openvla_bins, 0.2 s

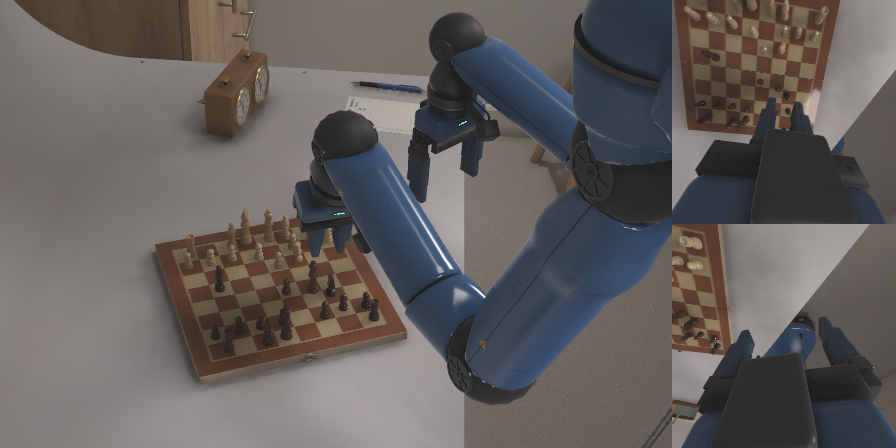R 157 -66 1624, -2 79 61, 77 -38 52, 94. L -13 25 1512, -10 54 83, 96 -16 22, 24. Camera 1808, 2 -79 -61

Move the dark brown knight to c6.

128 128 128 128 128 128 255 130 130 132 112 120 115 69
